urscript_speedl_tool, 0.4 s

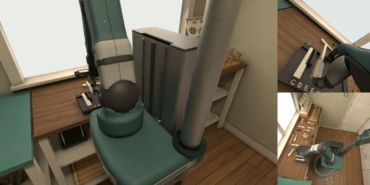R -245 457 753, -3 100 -3, -37 2 93, 31, tips 15 15 124, 15 77 125, 6 45 63. Base. Camera 574, 0 54 84, 100 0 0

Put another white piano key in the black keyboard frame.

speedl(in_tool([-0.008, 0.004, 0.071, -0.02, 0.01, 0.02]), a=5)
rq_move(212)
set_thumb([-0.004, 0.000, 0.002])
set_index([0.000, 0.000, 0.000])
set_middle([0.000, 0.000, 0.000])
set_base([0.000, 0.000, -0.002])
